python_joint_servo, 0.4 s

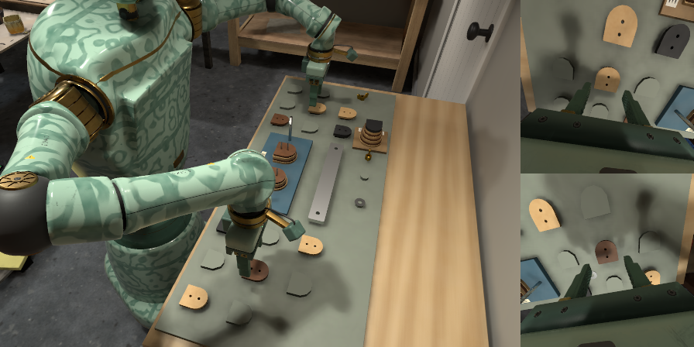R joints 133 57 -126 115 -105 89 -155, 468 -290 69, 0 0 -100, 0 -100 0, 59. L joints 96 61 -82 114 127 -115 91, 469 288 61, 0 0 -100, 0 -100 0, 57. Torso joints 238. Base. Camera 613 -673 686, -22 68 -70, 95 31 0
right.servo_j([2.324, 0.989, -2.204, 1.999, -1.832, 1.548, -2.707])
right.gripper.move(0.059)
left.servo_j([1.683, 1.064, -1.429, 1.995, 2.211, -2.009, 1.589])
left.gripper.move(0.057)
torso.move(0.238)
base.move(0.000, 0.000, 0.000)

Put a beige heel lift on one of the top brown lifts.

left.servo_j([1.617, 1.063, -1.430, 1.989, 2.125, -1.949, 1.558])
left.gripper.move(0.067)
